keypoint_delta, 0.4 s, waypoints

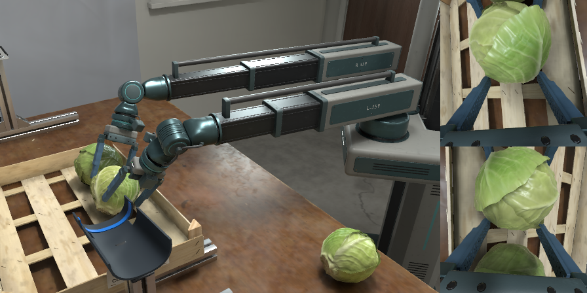R -291 665 990, -22 82 -53, -78 -47 -41, 80. L -236 663 890, -57 81 11, 77 48 42, 80. Camera 752, 1 50 87, 100 -1 0

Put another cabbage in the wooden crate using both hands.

R492501509503499496503500496 L509502482504500504501503506
